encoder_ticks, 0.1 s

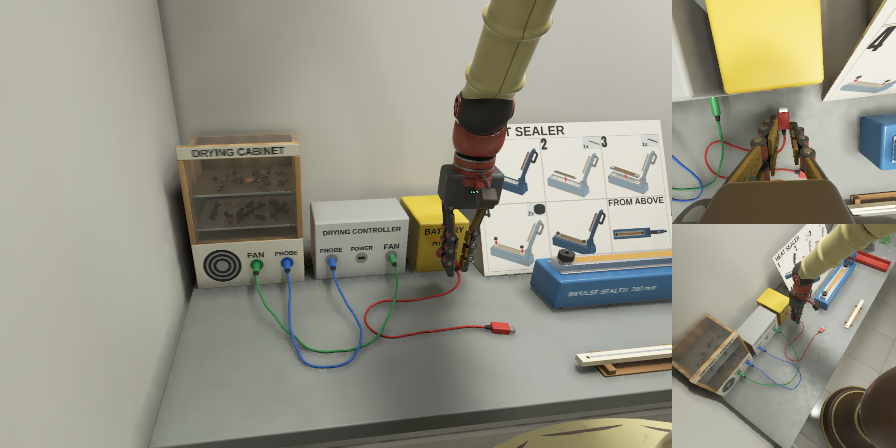R joints 11 26 36 84 1 30 -7, 625 -110 64, 7 -1 -100, -9 -100 0, 16. Torso joints 281. Base. Camera -5 203 461, 89 -13 -44, -14 -99 0
2170,2341,2458,3005,2058,2388,1973,16,281,0,0,2048

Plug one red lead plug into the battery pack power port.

2166,2355,2453,2988,2065,2391,1937,0,281,0,0,2048
